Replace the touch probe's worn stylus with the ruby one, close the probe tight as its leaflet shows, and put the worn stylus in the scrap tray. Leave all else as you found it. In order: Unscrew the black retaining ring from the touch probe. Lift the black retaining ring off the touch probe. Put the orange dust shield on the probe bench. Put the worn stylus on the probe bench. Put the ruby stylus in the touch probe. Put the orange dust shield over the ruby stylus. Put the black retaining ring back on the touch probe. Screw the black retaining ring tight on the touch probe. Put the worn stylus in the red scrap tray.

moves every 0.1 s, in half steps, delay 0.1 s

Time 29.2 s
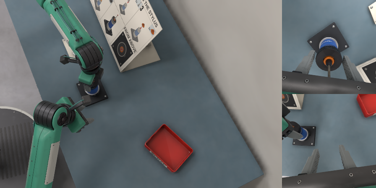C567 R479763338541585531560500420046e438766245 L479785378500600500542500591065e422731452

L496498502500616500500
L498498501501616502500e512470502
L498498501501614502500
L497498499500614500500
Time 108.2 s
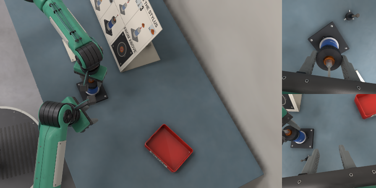C567 R483763338542586530559499419046e448752237 L479786378500600500405500533055e420736451

L498498501500570500500
L498500501500586500500e509474507
L496500502500586500500
L496500502501586502500
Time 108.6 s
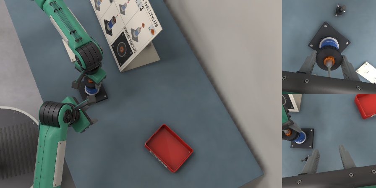C567 R483763338542586530559499419046e448752237 L479786378500600500425500566055e421733452

L496498502501588502500
L496500502503588501500e510474502
L496500502503586501500
L496500502503586501500
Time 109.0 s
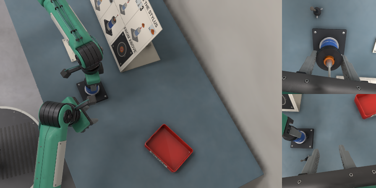C567 R483763338542586530559499419046e448752237 L479786378500600499479501598055e423728453

L496500502503584501500
L496500502503564501500
L496500502502542499500
L496500502502530499500
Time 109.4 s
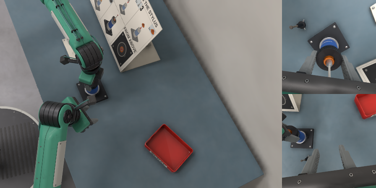C567 R483763338542586530559499419046e448752237 L479786378500600499534501594055e424725454

L496498502502528499500
L496498502502530499500
L496498502502530499500
L496498502502528499500e506488498
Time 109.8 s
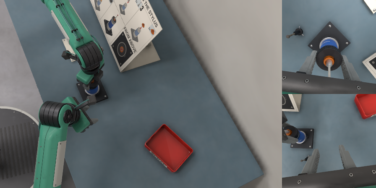C567 R483763338542586530559499419046e448752237 L479786378500600499554501584055e424724454

L496498502502528499500
L496500502502528499500
L497500503502528499500
L497500503502528499500
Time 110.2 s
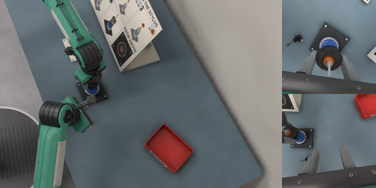C567 R483763338542586530559499419046e447752237 L479786378500600499570501571055e424722454

L497500503502528499500
L497500503502528499500
L497500503502528499500
L497500503502530499500
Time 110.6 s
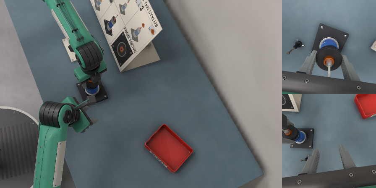C567 R483763338542586530559499419046e447752237 L479786378500600499583501555055e425721454

L497498503502530499500
L497498503502528499500
L498498501500496500500
hold
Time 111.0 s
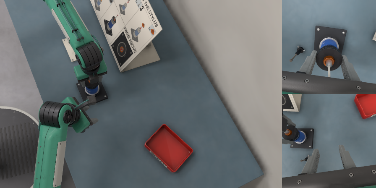C567 R483763338542586530559500419046e447752237 L479786378500600499593501537055e425721454

hold
hold
hold
L496498502500526500500
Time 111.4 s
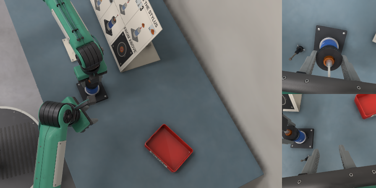C567 R483763338542586530559499419046e448752237 L479786378500600499590501543055e425721454

L496498502500554500500
L496498502500562500500
L498498501500554500500
L498498501500534500500
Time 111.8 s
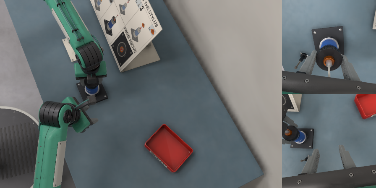C567 R483763338542586530559499419046e448752237 L479786378500600499599501511055e425720454

L498498501
hold
hold
L498498501500504500526
hold
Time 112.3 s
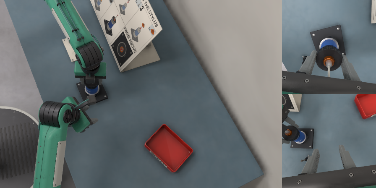C567 R483763338542586530559499419046e448752237 L479786378499600499600501502055e425720454

hold
hold
R489504505500498500497 L498488501
R474514511502494499497 L496468502e505478502
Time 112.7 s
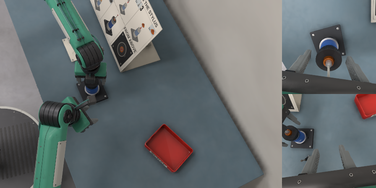C567 R483763338542586530559499419046e447752237 L479786378499600499600501500081e425719454

R456528519503488497500 L498450501499500498500
R437540525503484497500 L499438503499498494500
R426548529503482497500 L511436515499496487500
R420552532503480497500 L529436533497492477500
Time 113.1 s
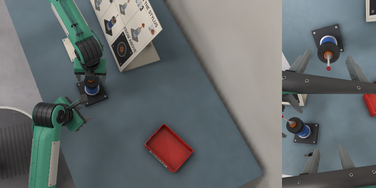C567 R473770342540585535566500425043e442757237 L479775378502600499600498501081e425713457

R423550533503480497500 L544442547496490471500
R430546530503482497500 L552446556497490467500
R445536523504486498500 L556452559499490466500
R461524515504490498500 L556452561499488466500
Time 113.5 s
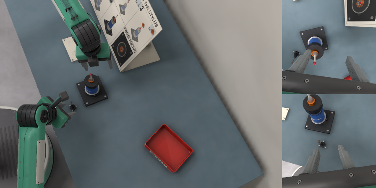C567 R460780348538583541575499433043e437762237 L487765386520598498598480507081e421709464

R477512508502494499500 L553454558497488467500
R490504502 L549456553498490470500e474488531
L538464544499492477500e480486524
L526474530499496483500
